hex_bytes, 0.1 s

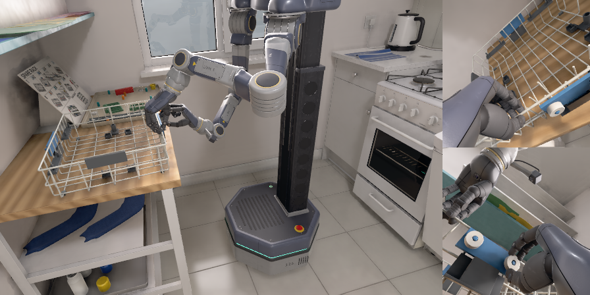R -249 418 977, -95 0 -31, 0 -100 0, 19, tips 14 30 124, 24 64 125, 6 64 125, -10 43 56, -22 42 51. L -230 392 838, 0 100 0, 95 0 30, 0, tips 16 -40 123, 22 -54 126, 4 -54 126, -12 -55 122, -27 -49 109. Base. Camera 1328, -3 50 87, 100 6 0

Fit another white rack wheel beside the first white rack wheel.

800800800800800800EF88007A580D80183580E80083480D800800800800800800800800800800800800FFF800800800800800800800800800800800800800800800800800800
